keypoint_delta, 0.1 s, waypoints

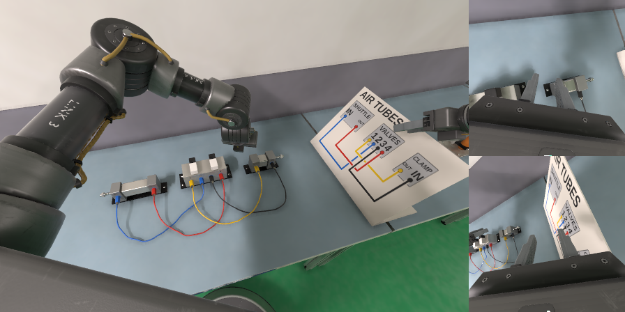R 484 373 420, -27 76 59, 96 23 15, 43. L 29 527 513, 12 82 56, 98 -2 -18, 32. Base. Head 12 50. Camera 670, 0 76 65, 100 0 0

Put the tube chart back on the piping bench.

R568473515470484488473502495 L422487493533490490540489514 B500500500 E495500
